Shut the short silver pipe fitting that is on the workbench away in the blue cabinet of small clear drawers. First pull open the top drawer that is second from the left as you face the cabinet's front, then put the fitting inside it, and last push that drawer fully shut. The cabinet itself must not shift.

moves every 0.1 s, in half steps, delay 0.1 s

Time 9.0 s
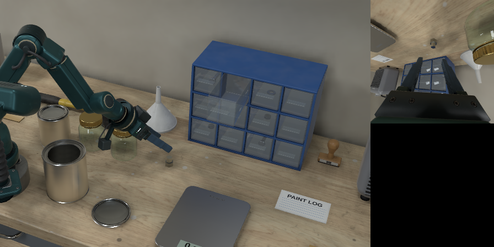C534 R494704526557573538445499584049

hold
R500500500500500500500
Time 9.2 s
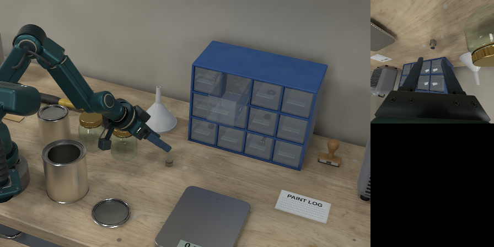C534 R494705526557573537445500583046

hold
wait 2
R509520504
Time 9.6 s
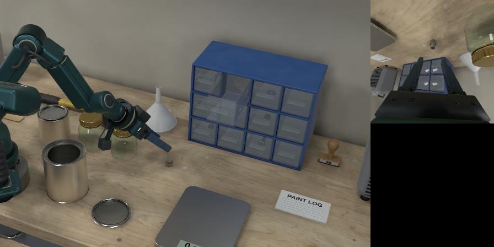C534 R494705526557573538445500583046

R517542510
R522558515
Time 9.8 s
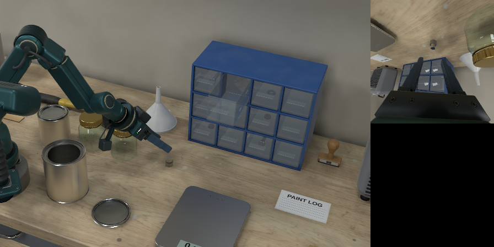C534 R495707527557573538445500583046

R522562515
R522556513
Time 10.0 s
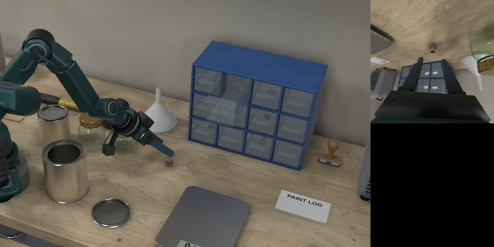C534 R496711528557573538445500583046

R517546510
R510530506
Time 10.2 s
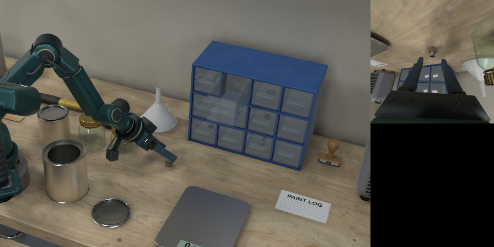C534 R498716529557573538445500583046

R505516503
hold
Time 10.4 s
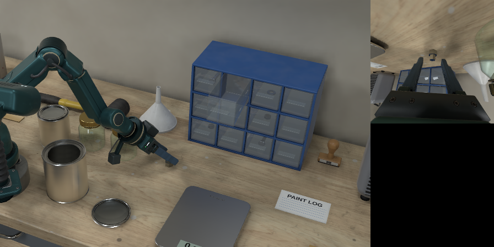C534 R499718529557573538445500583046

R500502500500500500460
R500500500500500500460
